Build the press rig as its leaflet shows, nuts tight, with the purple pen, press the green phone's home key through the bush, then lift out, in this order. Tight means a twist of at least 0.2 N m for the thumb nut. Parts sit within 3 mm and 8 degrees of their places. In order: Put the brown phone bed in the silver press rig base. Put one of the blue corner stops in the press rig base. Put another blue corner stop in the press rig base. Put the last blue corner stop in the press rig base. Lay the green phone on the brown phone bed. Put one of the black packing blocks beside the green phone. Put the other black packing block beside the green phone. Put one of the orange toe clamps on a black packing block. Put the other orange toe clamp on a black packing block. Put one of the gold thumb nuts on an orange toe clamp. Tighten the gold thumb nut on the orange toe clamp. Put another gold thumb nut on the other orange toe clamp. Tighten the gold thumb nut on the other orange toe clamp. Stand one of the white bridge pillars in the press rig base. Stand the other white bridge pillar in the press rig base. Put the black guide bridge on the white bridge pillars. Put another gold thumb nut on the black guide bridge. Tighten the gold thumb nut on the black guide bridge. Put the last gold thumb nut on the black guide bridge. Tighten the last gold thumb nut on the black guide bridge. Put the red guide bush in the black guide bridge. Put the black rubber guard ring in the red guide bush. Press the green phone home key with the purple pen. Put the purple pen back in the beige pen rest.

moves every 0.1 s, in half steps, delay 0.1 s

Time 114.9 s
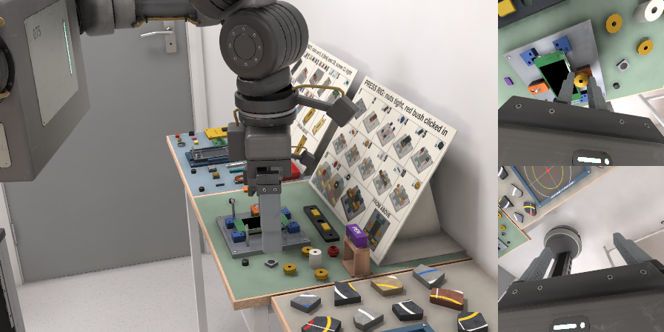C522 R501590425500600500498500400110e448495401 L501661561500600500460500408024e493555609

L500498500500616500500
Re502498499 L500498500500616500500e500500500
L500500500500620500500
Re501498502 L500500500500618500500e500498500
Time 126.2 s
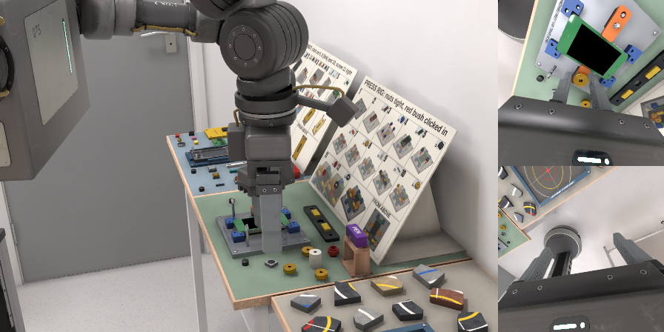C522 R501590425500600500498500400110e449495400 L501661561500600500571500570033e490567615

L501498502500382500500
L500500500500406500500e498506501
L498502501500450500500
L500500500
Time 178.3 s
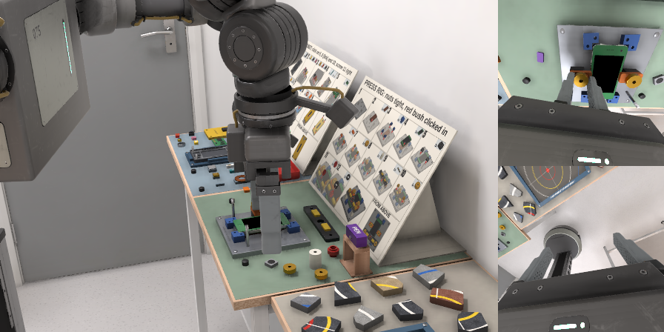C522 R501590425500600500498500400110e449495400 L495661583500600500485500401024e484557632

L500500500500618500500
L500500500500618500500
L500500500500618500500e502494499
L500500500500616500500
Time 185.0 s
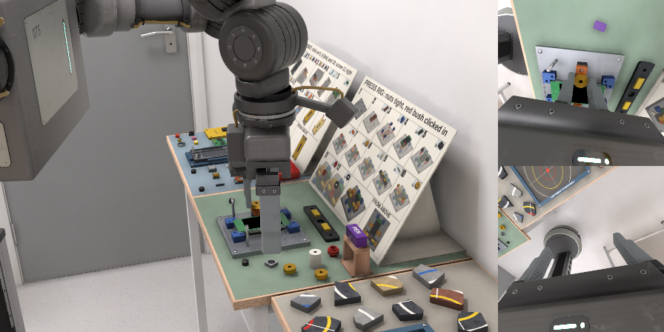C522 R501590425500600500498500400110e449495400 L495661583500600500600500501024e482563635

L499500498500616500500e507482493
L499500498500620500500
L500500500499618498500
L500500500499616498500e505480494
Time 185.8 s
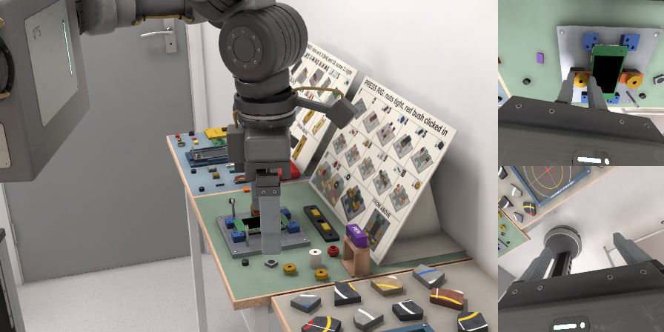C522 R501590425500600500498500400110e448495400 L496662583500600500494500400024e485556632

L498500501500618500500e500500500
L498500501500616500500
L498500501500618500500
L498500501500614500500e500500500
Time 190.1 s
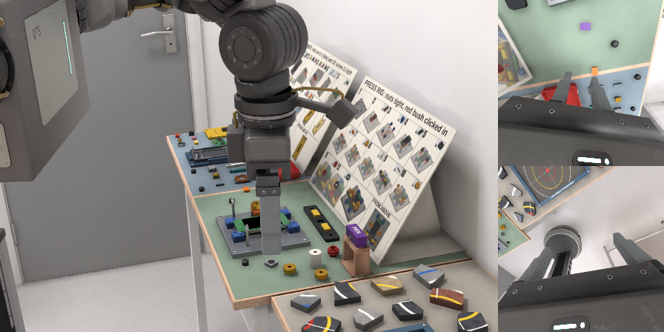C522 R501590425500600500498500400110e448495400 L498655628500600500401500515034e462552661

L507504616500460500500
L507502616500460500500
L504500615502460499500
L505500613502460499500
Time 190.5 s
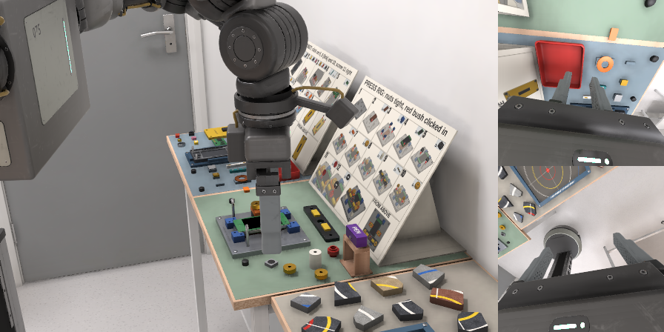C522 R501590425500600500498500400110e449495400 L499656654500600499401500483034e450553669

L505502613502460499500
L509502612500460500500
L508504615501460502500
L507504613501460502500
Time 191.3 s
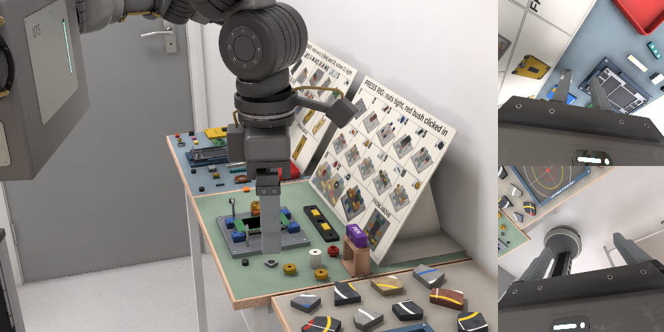C522 R501590425500600500498500400110e449495400 L501658697500600499423500436034e452559668

L505520534503488500500e529532472
hold
hold
hold
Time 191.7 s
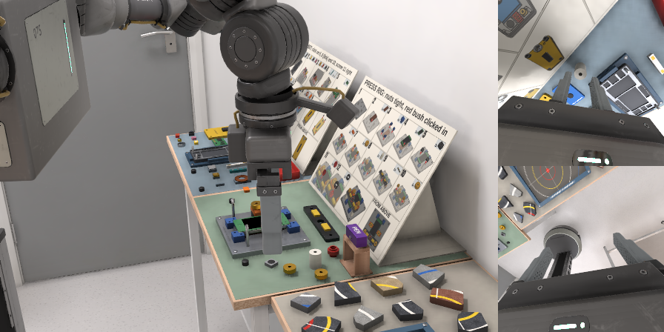C522 R501590425500600500498500400110e449495400 L501661703500600500429500430034e459565662

hold
L502516499
L504532499500502500500
L504538499
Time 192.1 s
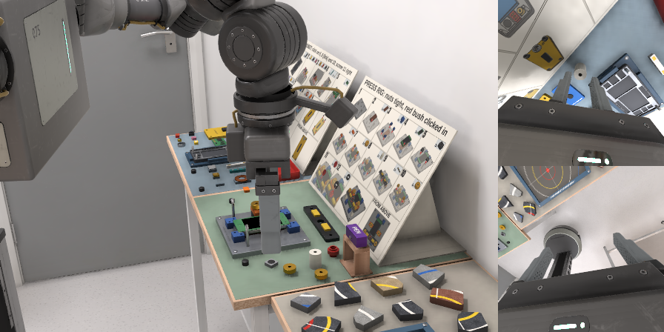C522 R501590425500600500498500400110e449495400 L501662703500600500429500430034e459566661

L502532499
L500518500
hold
hold
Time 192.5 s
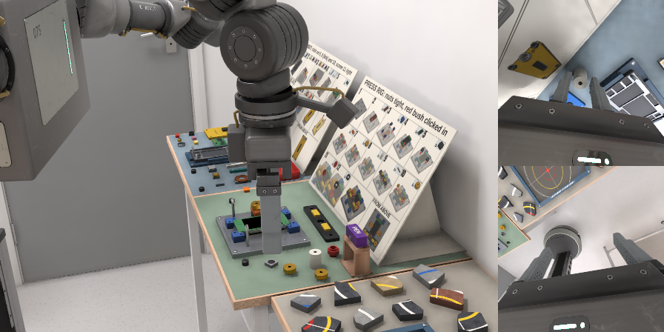C522 R501590425500600500498500400110e449495400 L502668703500600500428500431034e461572658

L500500500500500500466
hold
hold
hold
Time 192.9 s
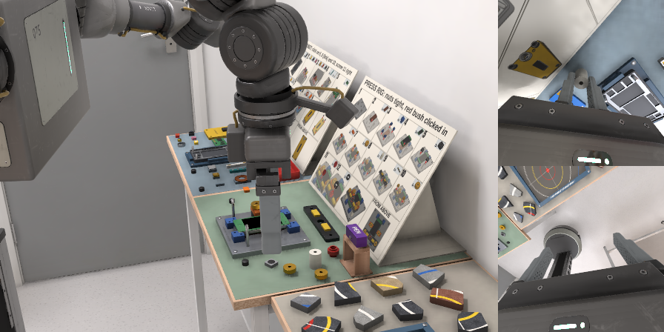C522 R501590425500600500498500400110e449495400 L502668703500600500428500431022e461573658

L499496498
L499476498
L502450499
L502418496
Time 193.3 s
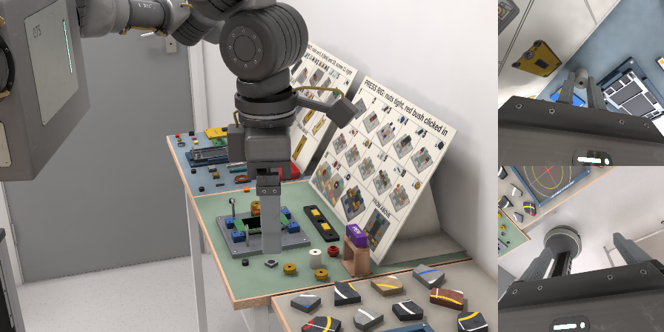C522 R501590425500600500498500400110e449495400 L502665703500600500428500431022e461571659

L498406487
L489426451498500501500
L483462411
L479486392
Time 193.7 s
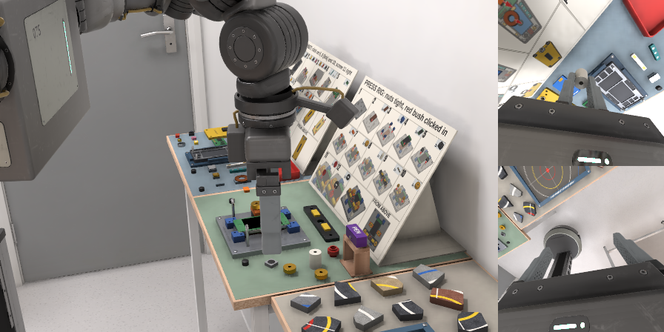C522 R501590425500600500498500400110e449495400 L501650696500600500428500431022e454556667

L477496389
L477500386
L480498386
L480498386
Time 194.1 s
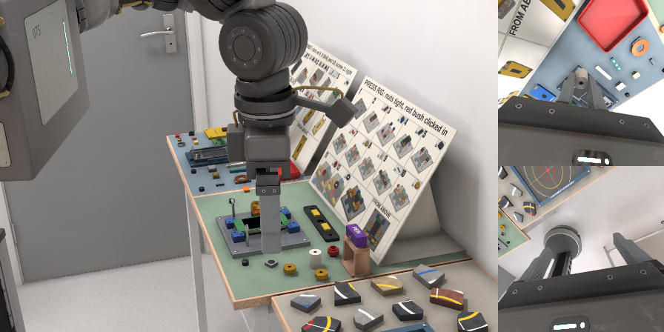C522 R501590425500600500498500400110e449495400 L497649671500600500428500431022e442552674

L480498386
L480498386
L481498388
L480500384
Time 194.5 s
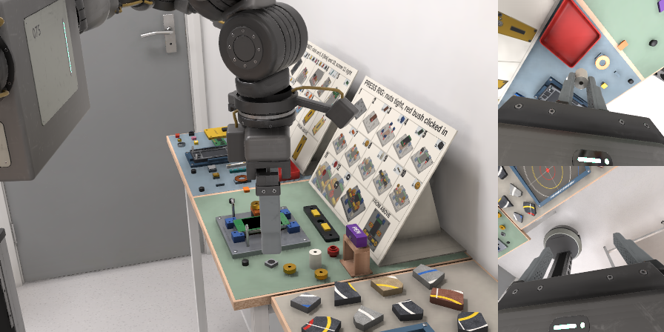C522 R501590425500600500498500400110e449495400 L493648648500600500428500431022e444552673

L482500382
L482498382
Re501500502 L480498384e558502461
L479498385e565498453
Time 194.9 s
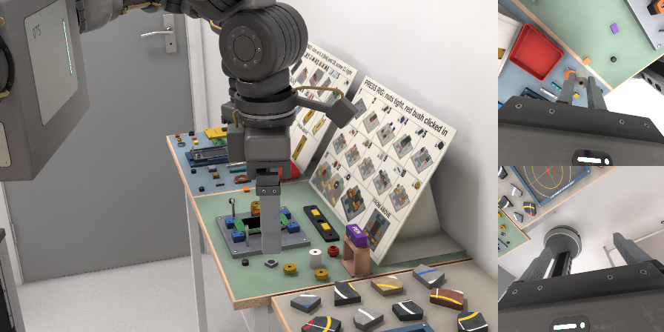C522 R501590425500600500498500400110e449495400 L490648628500600500428500430022e451553669

L478498388
L478498390500498500500
L478500390
L479502392e575502416
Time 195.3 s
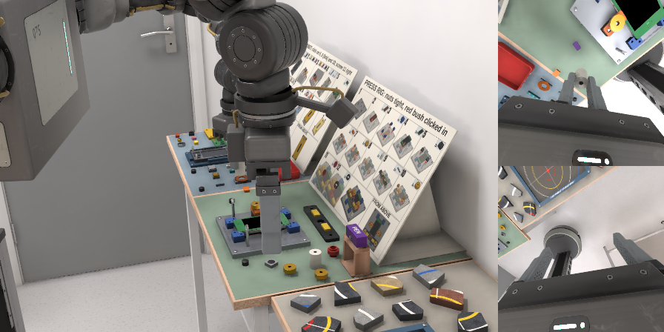C522 R501590425500600500498500400110e449495400 L486647605500600500429500430022e465554658

L480504401e568498419
L486512426
L492518451
L498516480
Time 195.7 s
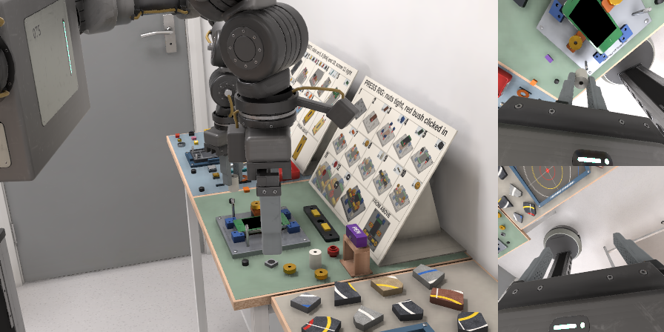C522 R501590424500600500498500400110e449495400 L483650586500600501429501430022e480556641

L499506496
hold
hold
hold
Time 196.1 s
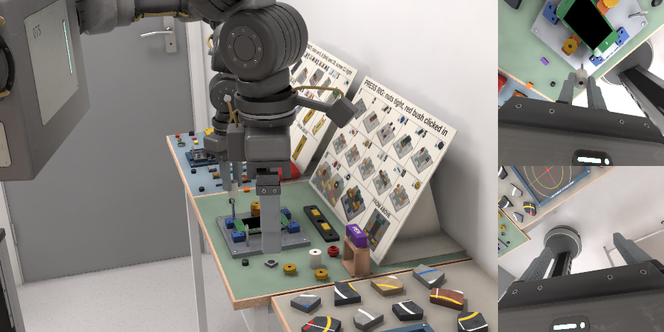C522 R501590425500600500498500400110e449495400 L483651585500600500429500430022e480557640

L499500498
L496502498
L494506499
L497510500
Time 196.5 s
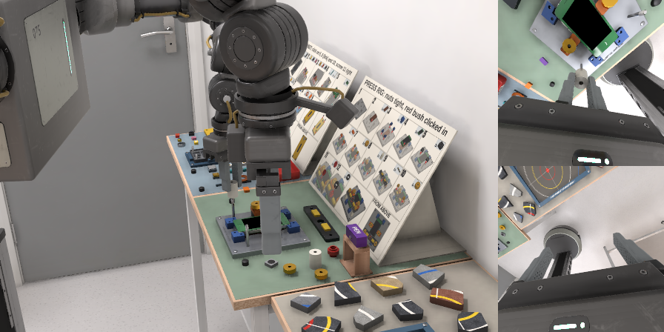C522 R501590425500600500498500400110e449495400 L482651585500600500429500430022e480557640

L498512501
L500512500
L500512500
L500512500
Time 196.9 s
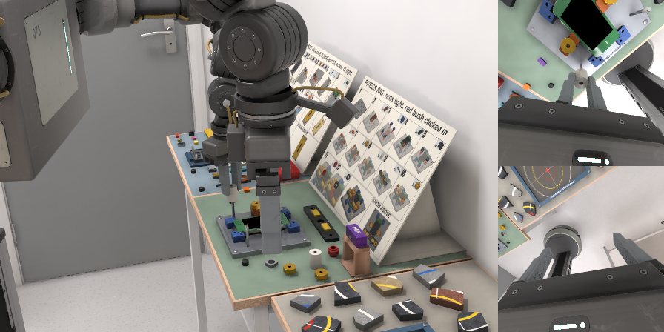C522 R501590425500600500498500400110e449495400 L482653585500600500429500430022e480559640

L500512500
L500512500
hold
hold
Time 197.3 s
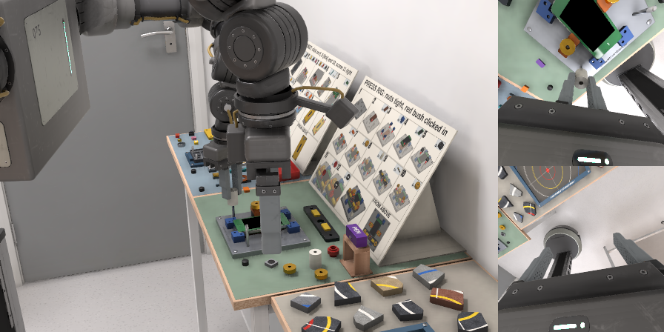C522 R501590425500600500498500400110e449495400 L482656585500600500429500430022e480560639

L500500500
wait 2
L498518501
L498538501
L498546501
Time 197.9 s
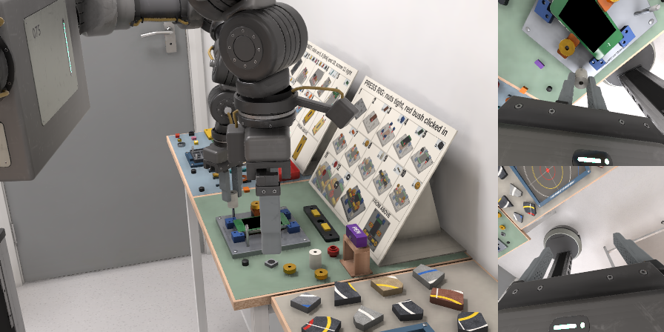C522 R501590425500600500498500400110e449495400 L482658585500600500429500430022e480562639

L498542501
L498526501
hold
hold
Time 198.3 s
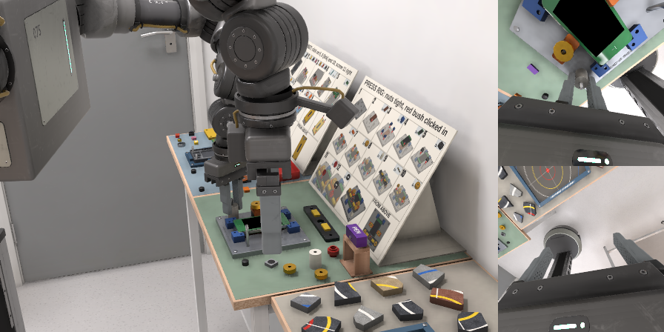C522 R501590425500600500498500400110e449495400 L482665585500600500429500430022e479567639

hold
hold
L500500500
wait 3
L500500500500500500514
L500500500500500500508
hold
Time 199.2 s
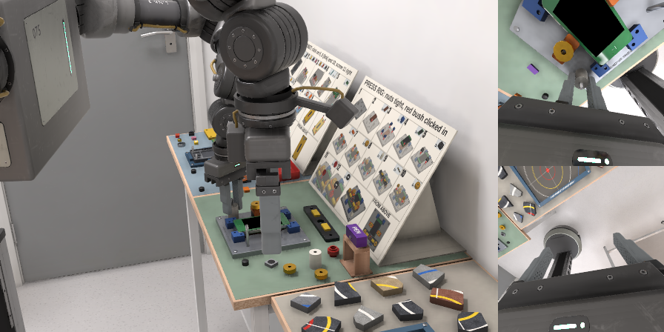C522 R501590425500600500498500400110e449495400 L482665585500600500429500430025e479567639

hold
L502494499500500500504
L502476496
L511458485
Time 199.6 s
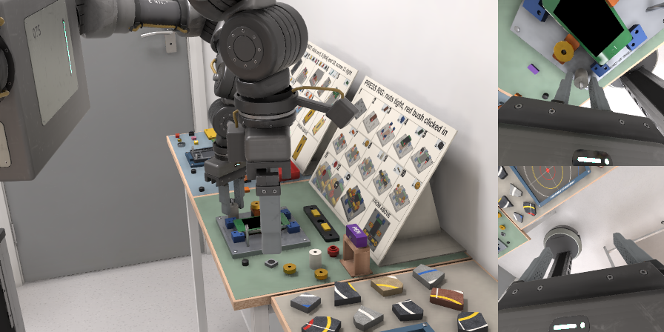C522 R501590425500600500498500400110e449495400 L482664585500600500429500430030e479567639

L529448462
L548454441
L561474427
L568494419
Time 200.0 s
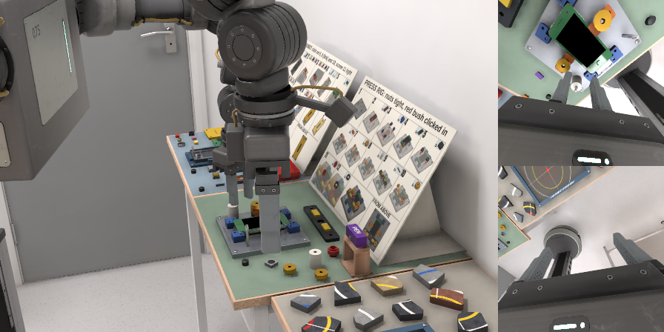C522 R501590425500600500498500400110e449495400 L491655575500600500429500430034e486560629

L566506418
L568508417
L565508419
L565508419499502498500
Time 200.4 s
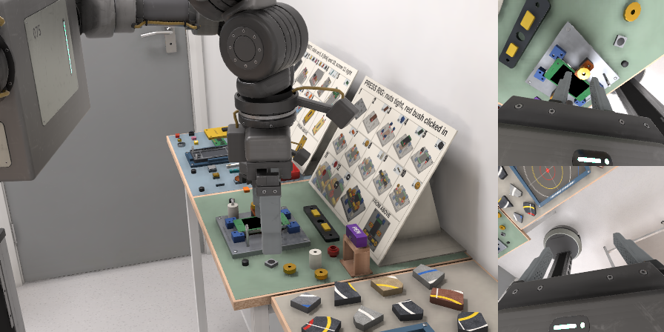C522 R501590425500600500498500400110e449495400 L503656560500600500429500430034e491561616

L565508419
L566508421
L561510424
L553514433
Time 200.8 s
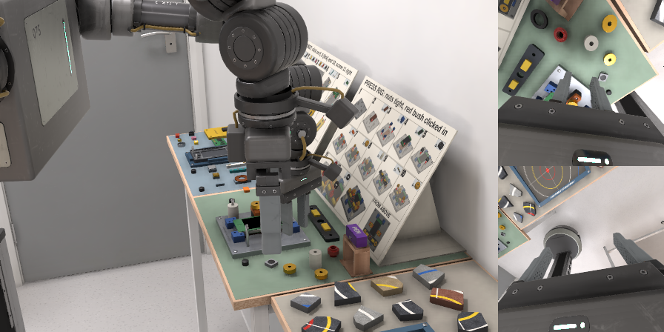C522 R501590425500600500498500400110e449495400 L518658542500600500428500430034e495563592

L537518452
L522518472
L510510490
hold
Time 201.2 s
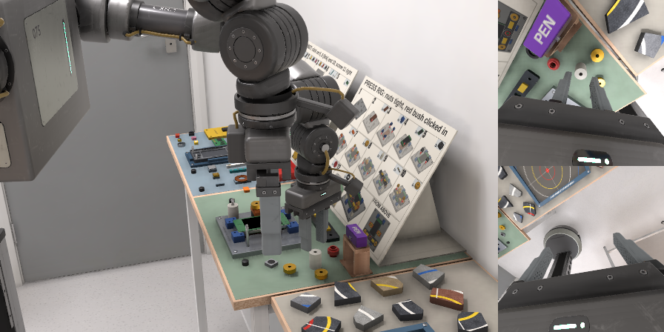C522 R501590424500600500498500400110e449495400 L523661535500600500428500430034e494565582

hold
hold
L499516498
L500530497
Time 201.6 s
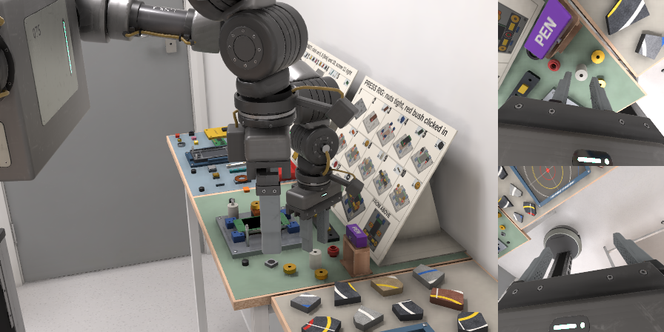C522 R501590425500600500498500400110e449495400 L524661535500600500428500430034e494566581

L499536498
L499528498500498500500
L499516498
hold
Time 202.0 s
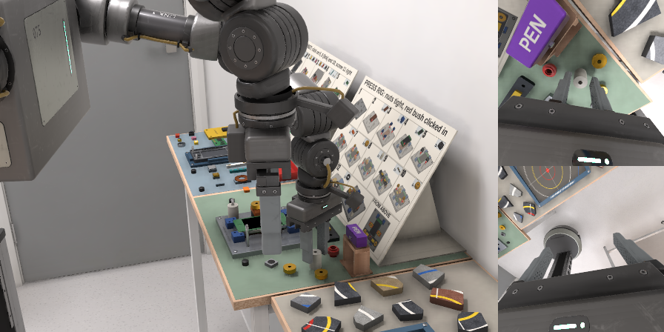C522 R501590425500600500498500400110e449495400 L523668535500600500429500430034e493570579

hold
L500500500500500500466
hold
hold
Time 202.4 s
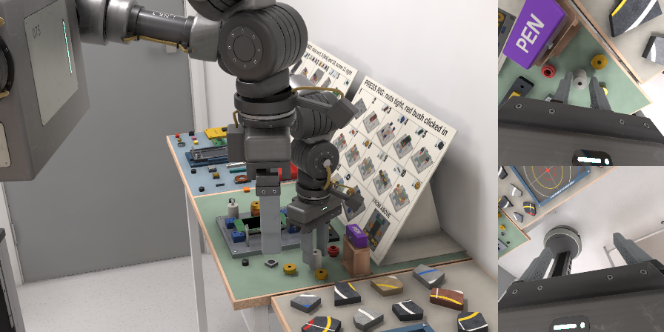C522 R501590425500600500498500400110e449495400 L523668535500600500429500430024e493570579

hold
L498496501
L494476505500502500500
L484454509500504500500
L459440525500510500500e512452555
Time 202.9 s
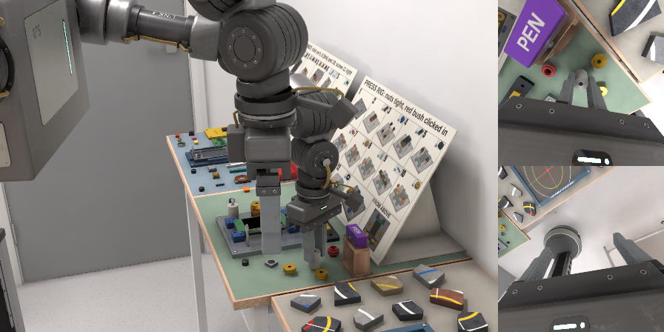C522 R501590425500600500498500400110e449495400 L523665535500600500428500431022e494567582

L430440540500516500500
L411448554498520501500
L402458558500522503500
L402468556500522503500e496466567
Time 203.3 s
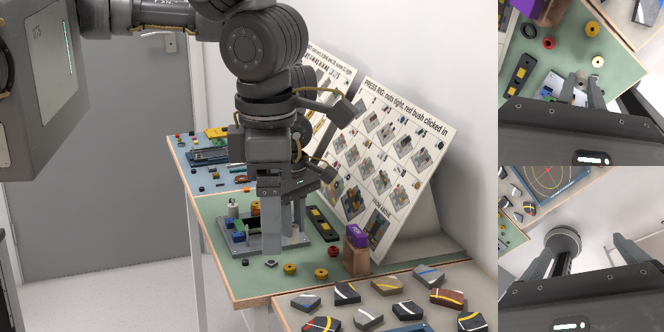C522 R501590425500600500498500400110e449495400 L509654543501600499421500439022e495559599

L406474550501522502500e496460550
L428490537501516502500e497476530
L450504523501510502500
L477508512501506502500
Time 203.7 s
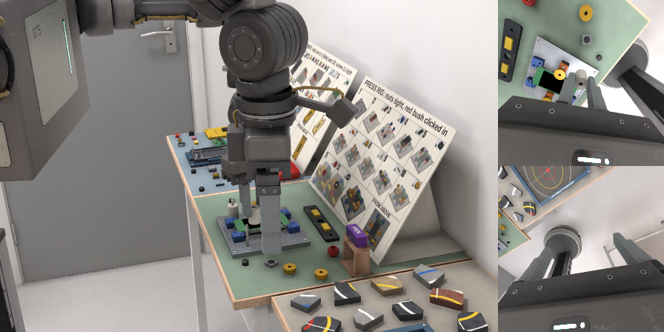C522 R501590425500600500498500400110e449495400 L493650551501600499414501449022e494554606

L492506506
hold
hold
hold
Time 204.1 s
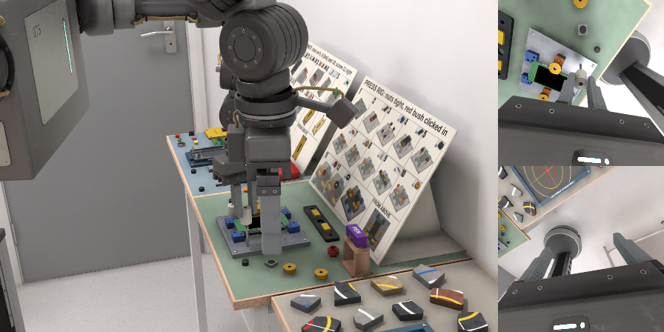C522 R501590425500600500498500400110e449495400 L490651553500600500413500452022e494555607

L500500500
L501504502
L501508502
L501512502
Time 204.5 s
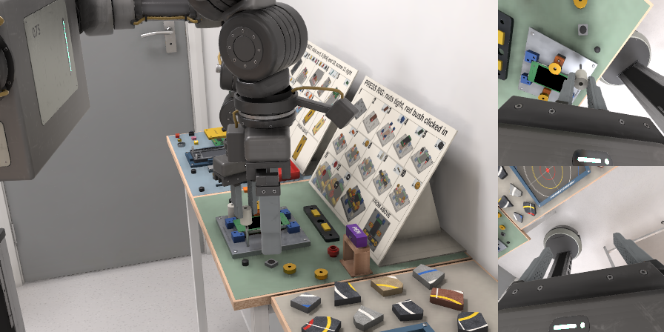C522 R501590425500600500498500400110e449495400 L490651553500600500413500452022e494555607

L501512502
L500512500
L500510500
L500510500
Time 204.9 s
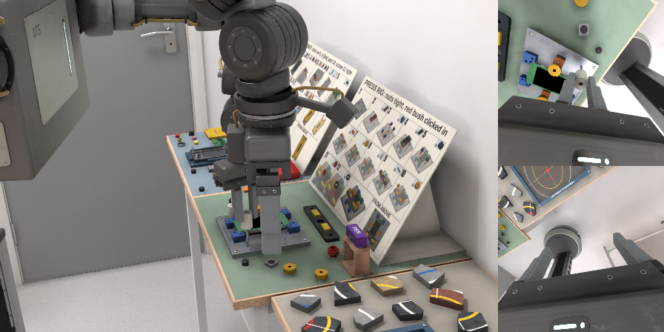C522 R501590425500600500498500400110e449495400 L490654553500600500413500451022e493557607

L500510500
L497510500
hold
L500502500
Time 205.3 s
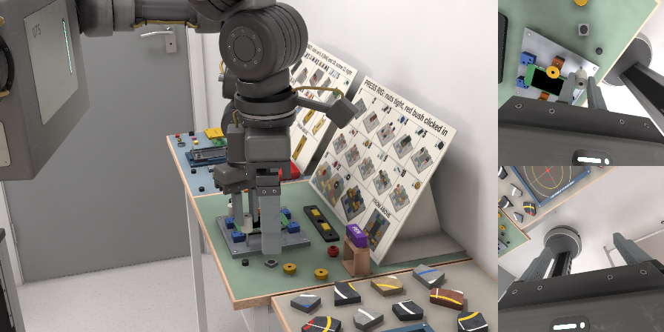C522 R501590425500600500498500400110e449495400 L490656553500600500413500451022e493559607

hold
hold
L500518500
L502538499
L500546497
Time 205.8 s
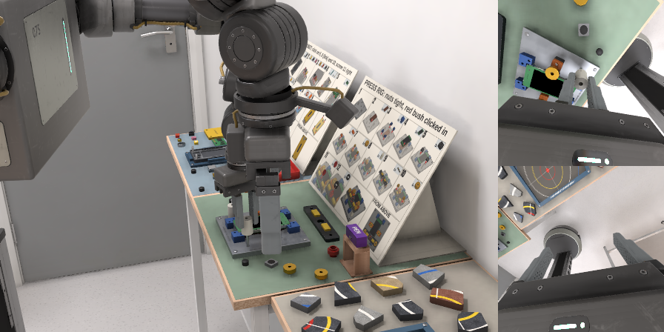C522 R501590425500600500498500400110e449495400 L490658553500600500413500451022e493560606

L499538498
L500522500
hold
hold
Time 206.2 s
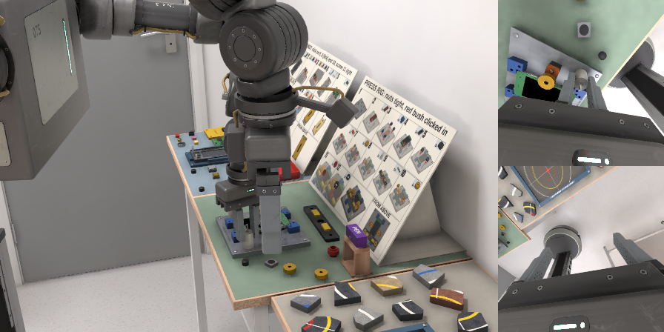C522 R501590425500600500498500400110e449495400 L490665553500600500413500451022e493566606

L500500500500500500514
L500500500500500500508
hold
hold
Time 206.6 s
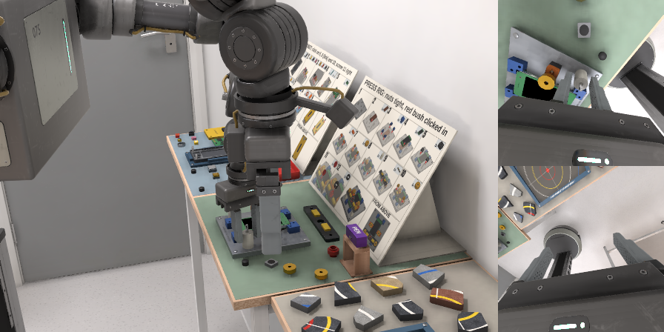C522 R501590425500600500498500400110e449495400 L490665553500600500413500451036e493566606

hold
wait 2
L500500500500500500504
hold
hold
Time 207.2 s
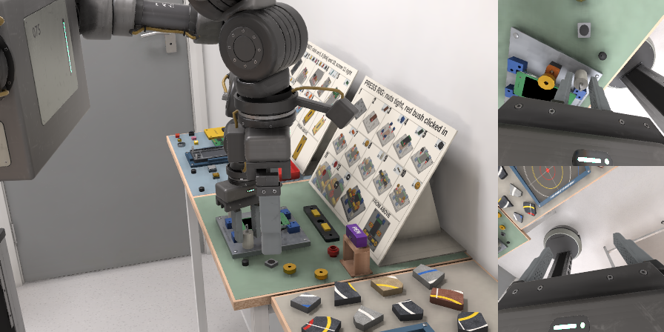C522 R501590425500600500498500400110e449495400 L491665553500600500413500451030e493566605

L500496500500500500512
L498478501
L500456503
L515436511500502500500
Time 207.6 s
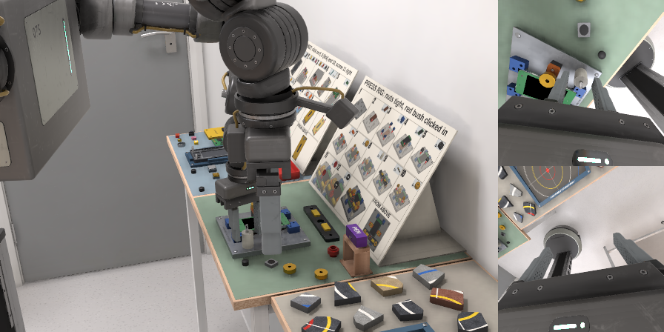C522 R501590425500600500498500400110e449495400 L490661553500600500413500451042e493563606

L534434523500506500500
L558462540501512502500
L576502551500516503500e493482535
L585526557498516501500
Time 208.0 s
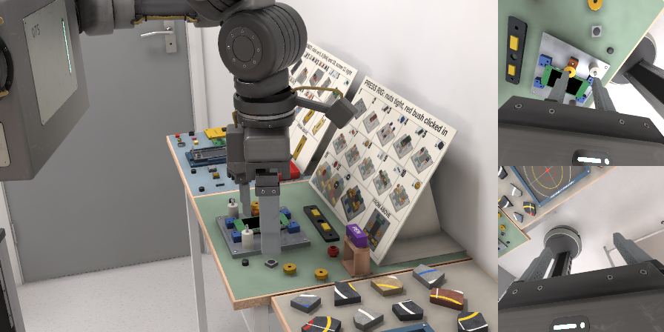C522 R501590425500600500498500400110e449495400 L501653560500600500409500458042e492555612

L591532558500518500500
L587530556500518500500
L586530554502518499500
L581530550500516497500
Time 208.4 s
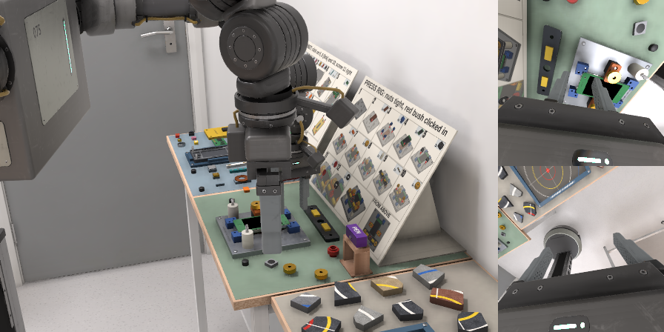C522 R501590425500600500498500400110e449495400 L516659570499600500405499468042e491556615

L574530545499514498500
L553530533499510498500
L531528519500506500500
L511518509
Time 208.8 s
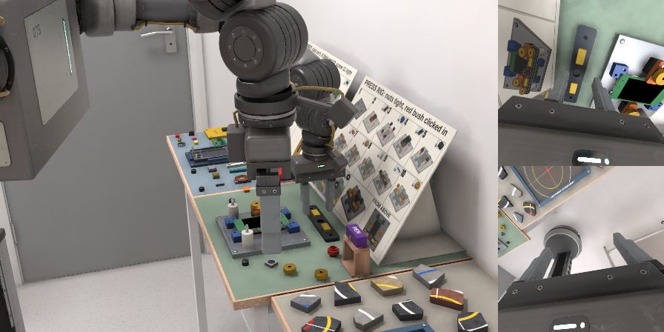C522 R501590425500600500498500400110e449495400 L529665578499600499403499476042e492560613

hold
hold
hold
hold
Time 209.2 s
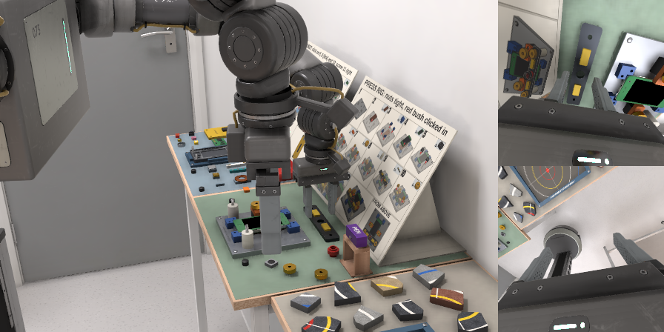C522 R501590425500600500498500400110e449495400 L530666579499600500403499477042e492562612

L502514499
L502526499
L500532500502502499500
L501526502
hold
